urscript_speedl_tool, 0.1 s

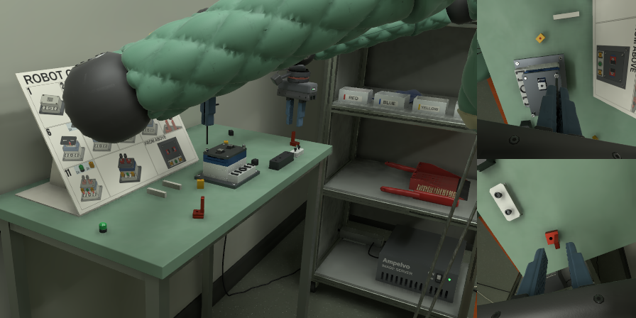R 183 349 1427, 0 100 0, -76 0 65, 26. L -61 277 1115, 0 100 0, -65 0 76, 3. Base. Camera 1224, 1 32 95, 100 -4 0

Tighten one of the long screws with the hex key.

speedl(in_tool([0.000, 0.000, 0.000, 0.00, 0.00, 0.00]), a=5) # right
rq_move(194) # right
speedl(in_tool([0.010, 0.002, 0.041, 0.00, 0.00, 0.00]), a=5) # left
rq_move(255) # left
set_base([0.000, 0.000, 0.00])
